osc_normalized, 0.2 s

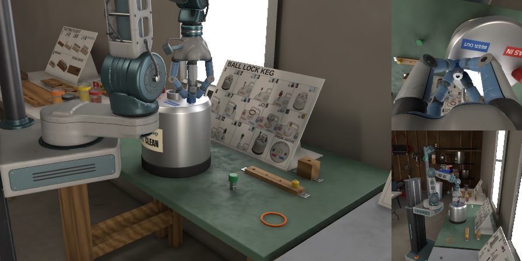R 405 51 245, 0 -1 -100, 35 94 0, 18, tips 0 -17 156, 20 0 157, 0 20 156, -16 0 157. Base. Camera -63 -1020 554, 39 86 -34, 91 -41 1

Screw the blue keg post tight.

[-0.001, -0.001, -0.002, 0.009, -0.007, -0.704, 0.96, 0.000, 0.014, -0.005, -0.014, -0.006, -0.013, 0.000, -0.019, -0.013, 0.012, -0.006, -0.012, 0.000, 0.000, 0.000]
